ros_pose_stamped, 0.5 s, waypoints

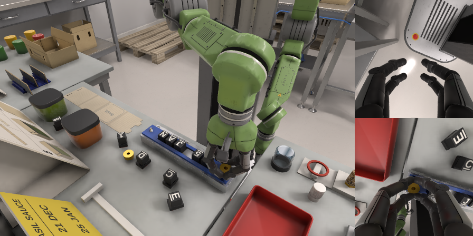R 465 122 901, 0 0 -100, 6 -100 0, 0, tips 19 -6 145, 18 7 146, -18 3 145, -18 -3 145. L 127 195 577, 0 0 -100, -93 -36 0, 30, tips 18 23 147, 18 -23 146, -18 -23 146, -18 23 146. Base. Camera 802 169 1317, -70 -34 -64, -41 91 -3
right_pose: {position: {x: 0.4652, y: 0.1219, z: 0.9009}, orientation: {x: 0.999, y: 0.032, z: 0.000, w: 0.001}}
right_gripper: {position: 0.0000}
right_thumb: {thumb_x: 0.0194, thumb_y: -0.0059, thumb_z: 0.1455}
right_index: {index_x: 0.0184, index_y: 0.0068, index_z: 0.1457}
right_middle: {middle_x: -0.0184, middle_y: 0.0029, middle_z: 0.1448}
right_ring: {ring_x: -0.0184, ring_y: -0.0033, ring_z: 0.1447}
left_pose: {position: {x: 0.1269, y: 0.1945, z: 0.5770}, orientation: {x: 0.826, y: -0.564, z: 0.000, w: 0.000}}
left_gripper: {position: 0.0304}
left_thumb: {thumb_x: 0.0185, thumb_y: 0.0231, thumb_z: 0.1465}
left_index: {index_x: 0.0184, index_y: -0.0232, index_z: 0.1464}
left_middle: {middle_x: -0.0184, middle_y: -0.0232, middle_z: 0.1464}
left_ring: {ring_x: -0.0184, ring_y: 0.0233, ring_z: 0.1465}
base: {forward: 0.0000, left: 0.0000, turn_left: 0.000}

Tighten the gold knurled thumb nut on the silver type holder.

right_pose: {position: {x: 0.4651, y: 0.1221, z: 0.9053}, orientation: {x: 0.974, y: 0.227, z: 0.001, w: 0.002}}
right_gripper: {position: 0.0228}
right_thumb: {thumb_x: 0.0182, thumb_y: -0.0200, thumb_z: 0.1464}
right_index: {index_x: 0.0184, index_y: 0.0188, index_z: 0.1463}
right_middle: {middle_x: -0.0184, middle_y: 0.0191, middle_z: 0.1465}
right_ring: {ring_x: -0.0184, ring_y: -0.0201, ring_z: 0.1463}
left_pose: {position: {x: 0.1268, y: 0.1947, z: 0.5770}, orientation: {x: 0.826, y: -0.564, z: 0.000, w: 0.000}}
left_gripper: {position: 0.0305}
left_thumb: {thumb_x: 0.0184, thumb_y: 0.0234, thumb_z: 0.1469}
left_index: {index_x: 0.0184, index_y: -0.0231, index_z: 0.1471}
left_middle: {middle_x: -0.0184, middle_y: -0.0231, middle_z: 0.1471}
left_ring: {ring_x: -0.0184, ring_y: 0.0231, ring_z: 0.1471}
base: {forward: 0.0001, left: 0.0001, turn_left: 0.000}
